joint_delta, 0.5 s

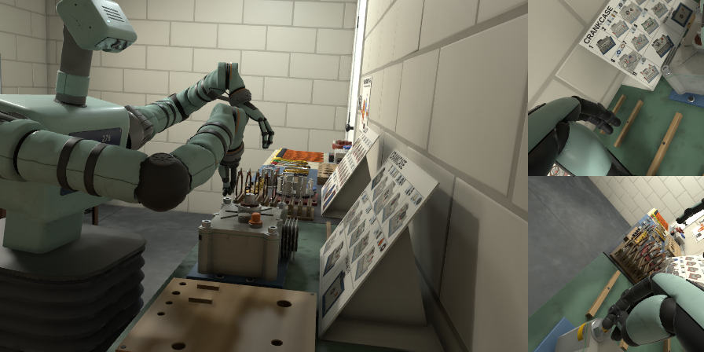R joints 91 16 -57 97 108 -83 21, 365 170 988, 0 0 -100, -14 99 0, 0, tips 12 55 92, 17 38 99, 4 33 94. L joints -32 93 72 129 125 -90 54, 365 361 1093, 1 0 -100, -98 19 -1, 66, tips 13 0 105, 20 -79 106, 5 -78 105. Torso joints 201. Camera 741 -872 1241, -26 95 -18, 96 28 6

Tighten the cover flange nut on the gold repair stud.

R483478514451568469362526t499464513i501522507m499524511 L500500499499500501499501t500500500i500500500m501500500
